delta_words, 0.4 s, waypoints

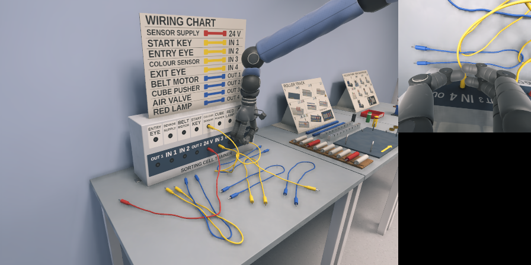R 198 416 967, -3 100 4, -76 0 -65, 0, tips 0 -11 159, 15 3 159, -15 11 161. Base. Camera 493, 0 36 93, 100 1 0

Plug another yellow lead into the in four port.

R left 6 away 8 tipaway 0 open 1t500517488i500487492m500483491 B500500500
